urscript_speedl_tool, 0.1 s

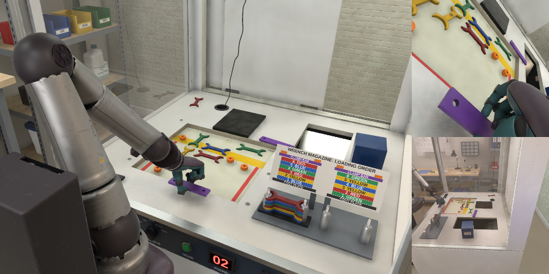R -41 665 870, 20 98 -7, 49 -3 87, 14, tips 17 25 106, 17 67 108, 7 43 67, -10 40 59, -21 39 54. Base. Camera 693, 0 49 87, 100 -1 0

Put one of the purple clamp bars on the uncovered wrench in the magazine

speedl(in_tool([0.000, 0.000, 0.000, 0.00, 0.00, 0.00]), a=5)
rq_move(224)
set_thumb([0.000, 0.000, 0.000])
set_index([0.000, 0.000, 0.000])
set_middle([0.000, 0.010, -0.009])
set_ring([0.000, 0.000, 0.000])
set_little([0.000, 0.000, 0.000])
set_base([0.000, 0.000, 0.00])
